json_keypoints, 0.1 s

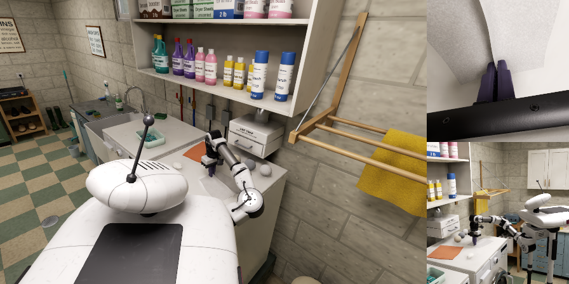R 675 -169 21, 3 2 -100, -59 81 0, 2. Camera -225 -146 702, 88 -3 -48, -1 -100 3
{"arm": {"points": [671.1, -172.0, 140.5, 681.6, -178.5, 20.7, 668.4, -160.4, 20.6]}}

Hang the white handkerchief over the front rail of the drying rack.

{"arm": {"points": [644.7, -187.4, 173.1, 671.9, -185.5, 55.7, 657.6, -165.8, 55.2]}}
